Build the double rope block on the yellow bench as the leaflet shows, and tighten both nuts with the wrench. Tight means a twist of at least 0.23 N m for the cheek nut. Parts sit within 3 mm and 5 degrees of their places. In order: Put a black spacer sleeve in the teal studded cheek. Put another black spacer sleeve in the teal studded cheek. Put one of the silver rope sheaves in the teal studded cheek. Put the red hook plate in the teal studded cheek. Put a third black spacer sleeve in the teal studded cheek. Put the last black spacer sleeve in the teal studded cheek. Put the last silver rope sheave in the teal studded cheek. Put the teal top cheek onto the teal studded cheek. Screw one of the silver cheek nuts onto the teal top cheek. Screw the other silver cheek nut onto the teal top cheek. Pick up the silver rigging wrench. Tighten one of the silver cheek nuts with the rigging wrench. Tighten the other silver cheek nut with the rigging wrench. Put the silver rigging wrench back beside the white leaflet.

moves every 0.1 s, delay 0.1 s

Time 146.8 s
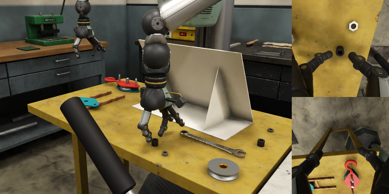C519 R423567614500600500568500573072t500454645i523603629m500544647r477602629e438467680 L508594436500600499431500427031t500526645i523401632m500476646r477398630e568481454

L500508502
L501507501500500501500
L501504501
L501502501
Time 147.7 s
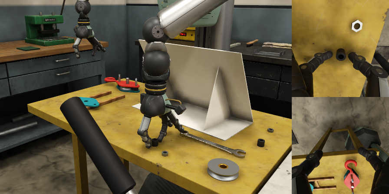C519 R423567614500600500568500573072t500454645i523603629m500544647r477602629e438467680 L507599437500600499431499427031t500526645i523401632m500476646r477398630e566483454

Lt500495500m500504500
hold
Lm500504500
Lt500495500m500504500
Lm500504500
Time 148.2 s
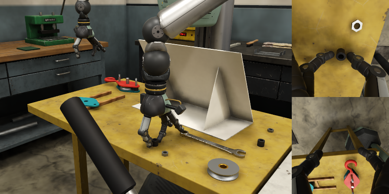C519 R423567614500600500568500573072t500454645i523603629m500544647r477602629e438467680 L507599437500600499431499427023t500522645i523401632m500480646r477398630e566483454

Lt500496500m500504500
Lt500495500m500504500
Lt500498500m500504500
L501498500t500498499m500504499
Lt500497498i500501500m500506497r500503502
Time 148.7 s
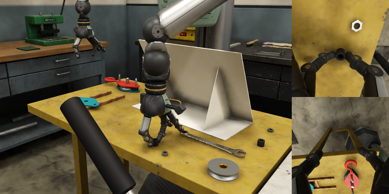C519 R423567614500600500568500573072t500454645i523603629m500544647r477602629e438467680 L507599437500600499431499427017t500518645i523401632m500484647r477398630e566483454

L501496500i500502502m500505498r500505504
L501494501t500496499i500502502
L500493501r500501501
L500493501m500505499
